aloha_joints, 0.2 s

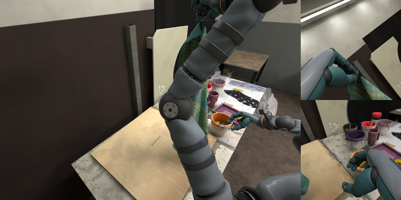R joints 73 63 -78 117 -127 41 -92, 499 -103 220, 14 63 -76, 99 -14 6, 35, tips 15 22 124, 23 72 125, 6 72 125, -10 40 66, -21 39 59. L joints 138 24 -57 70 47 -101 35, 456 167 737, 69 13 -71, -70 -12 -71, 0, tips 16 -40 125, 25 -48 125, 8 -50 126, -10 -43 56, -22 -42 51. Torso joints 649. Camera -48 347 803, 81 -2 -58, -5 -100 -3
[2.415, 0.420, -0.987, 1.225, 0.822, -1.755, 0.618, 0.00, 0.016, -0.040, 0.125, 0.025, -0.048, 0.125, 0.008, -0.050, 0.126, -0.010, -0.043, 0.056, -0.022, -0.042, 0.051, 1.279, 1.095, -1.366, 2.046, -2.225, 0.720, -1.606, 0.37, 0.015, 0.022, 0.124, 0.023, 0.072, 0.125, 0.006, 0.072, 0.125, -0.010, 0.040, 0.066, -0.021, 0.039, 0.059, 0.649]

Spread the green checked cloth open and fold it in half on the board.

[2.415, 0.422, -0.987, 1.229, 0.822, -1.757, 0.619, 0.00, 0.017, -0.062, 0.117, 0.022, -0.040, 0.122, 0.005, -0.041, 0.121, -0.010, -0.043, 0.056, -0.021, -0.041, 0.051, 1.278, 1.096, -1.366, 2.046, -2.226, 0.720, -1.606, 0.37, 0.015, 0.022, 0.124, 0.023, 0.072, 0.125, 0.006, 0.073, 0.125, -0.010, 0.040, 0.066, -0.021, 0.039, 0.059, 0.649]
